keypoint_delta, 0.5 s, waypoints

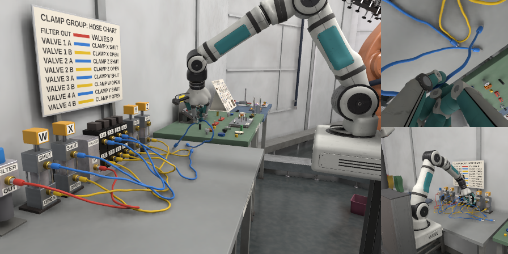R 33 223 1158, 4 92 38, 35 -38 86, 16, tips 0 -10 149, -20 6 93, 17 23 147, -6 8 148, 12 4 124. Base. Camera 393, 0 22 98, 100 -1 0

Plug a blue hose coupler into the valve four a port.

R504505495507494514497505488t500505497i500500500m500500500r503496498l500501498
